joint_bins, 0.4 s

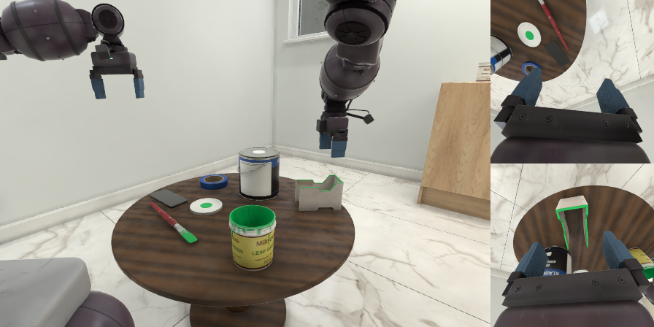R joints 57 58 -38 41 74 -67 -102, 692 -592 614, -1 0 -100, -100 -1 1, 94. L joints 77 31 -50 94 57 -102 67, 657 18 794, 0 0 -100, 0 100 0, 94. Torso joints 130. Camera -69 -290 816, 95 -4 -30, -4 -100 -2

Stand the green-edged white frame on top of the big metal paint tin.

126 129 137 133 123 126 129 255 127 126 134 130 123 123 127 255 122
